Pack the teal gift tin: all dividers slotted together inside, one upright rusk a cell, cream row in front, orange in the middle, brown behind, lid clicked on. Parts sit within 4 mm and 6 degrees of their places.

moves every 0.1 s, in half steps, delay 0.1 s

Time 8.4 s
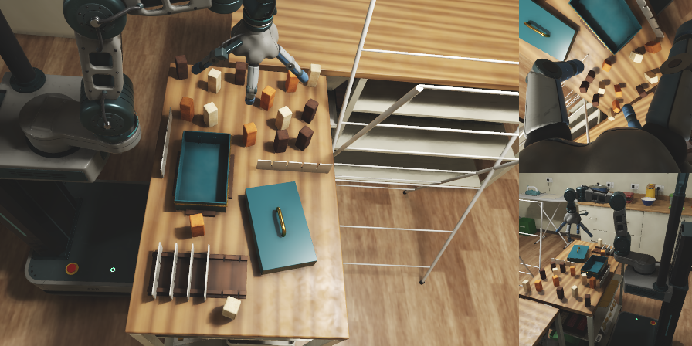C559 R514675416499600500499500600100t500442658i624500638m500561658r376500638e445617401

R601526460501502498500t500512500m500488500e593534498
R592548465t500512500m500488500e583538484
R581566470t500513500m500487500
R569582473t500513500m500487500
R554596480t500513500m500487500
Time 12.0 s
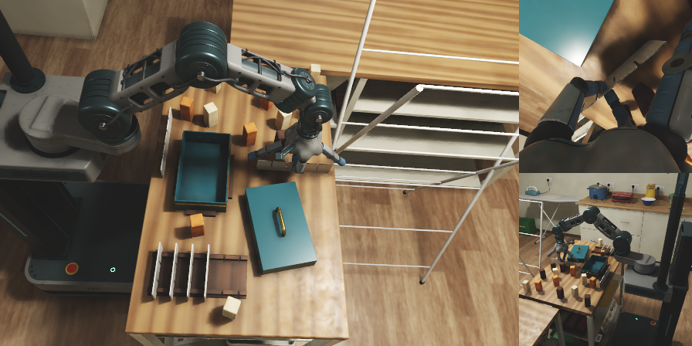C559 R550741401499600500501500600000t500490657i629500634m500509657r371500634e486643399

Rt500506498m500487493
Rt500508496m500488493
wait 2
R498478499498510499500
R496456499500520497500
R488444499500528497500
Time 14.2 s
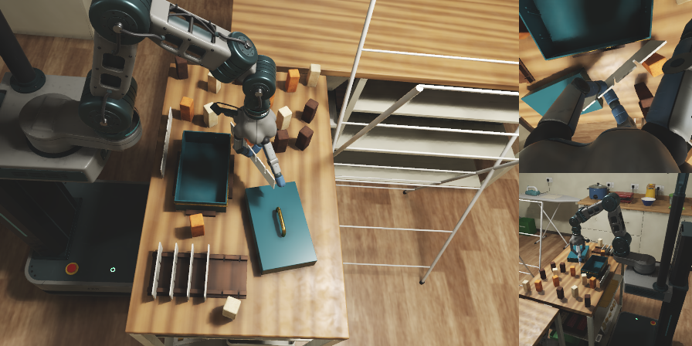C559 R516721397503600496586500552000t500491658i629500633m500508657r371500633e452619400

R445500494497538500500
R444502492497538500500
R444500492499536502500
R443500493499536502500
R445502494499534502500
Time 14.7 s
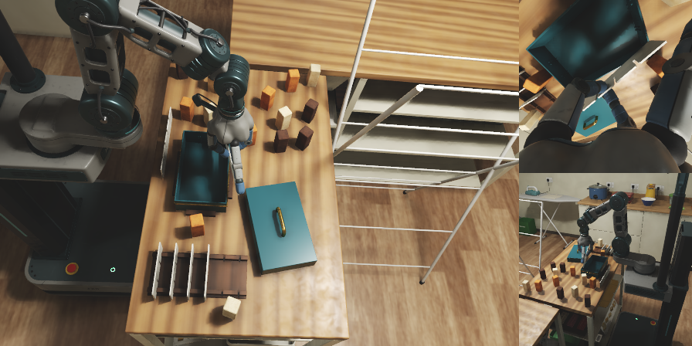C559 R501721395502600494598500520000t500491658i629500633m500508657r371500633e440617401

R449504492499530502500
R467504494499518502500
R488504499
hold
hold
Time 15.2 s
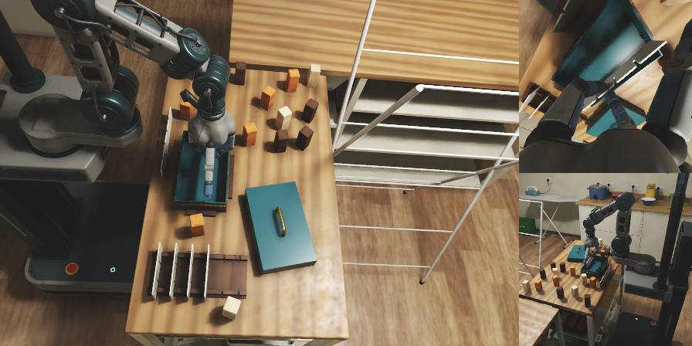C559 R491722393500600493600500499000t500491658i629500633m500508657r371500633e432616402

R500500500
hold
hold
R503502500501500506500
R504506498502500511500
R504516498
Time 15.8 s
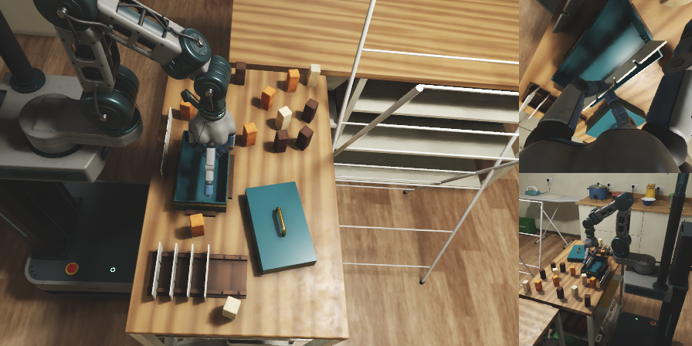C559 R491723393498600493600502500000t500491658i629500633m500508657r371500633e433616402

R502522501502500504500
R498516506
R500508507
R499506504503500500500
R498508499508500499500
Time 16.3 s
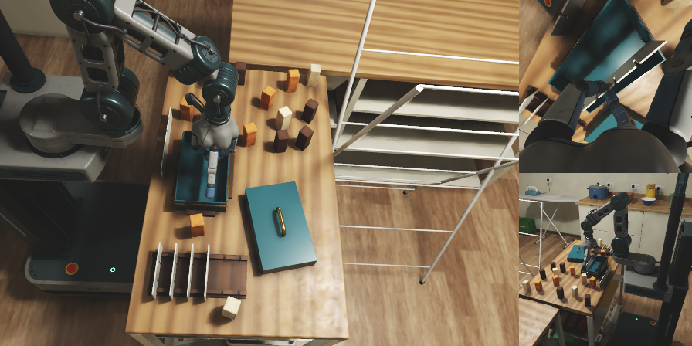C559 R492726394494600494600506500000t500491658i629500633m500508657r371500633e439617402

R499510494510500500500
R500510493510500500500
R502510494
R501508496
R500504497
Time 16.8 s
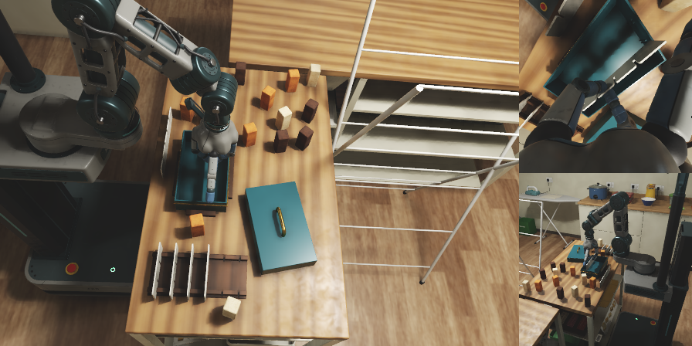C559 R492729393494600501600506500000t500491658i629500633m500508657r371500633e441617399

hold
hold
R498506499
R498514499502500501500
R500516500
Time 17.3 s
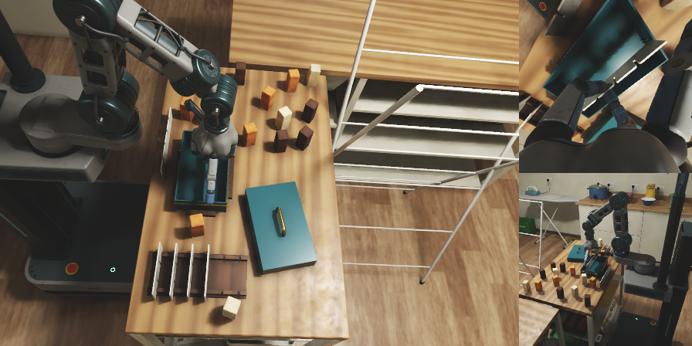C559 R491730393494600501600506500000t500491658i629500633m500508657r371500633e442617399

R501514498
R500508500
R500506500t500502498m500497497
Rt500503497
Rt500505496
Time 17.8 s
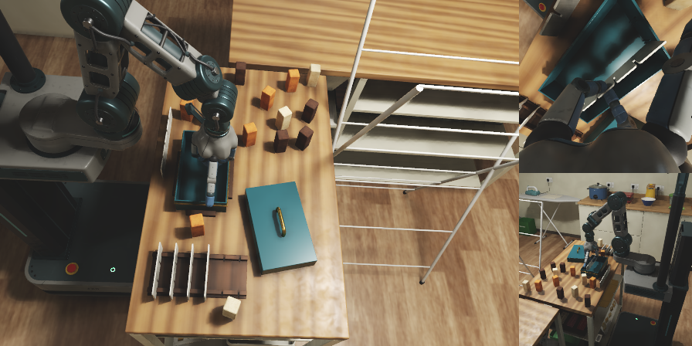C559 R491733393494600502600506500000t500491658i629500633m500508657r371500633e444617399

Rt500506495m500493496
Rt500508495m500490494
Rt500508496m500488493
R500504500
R500514500
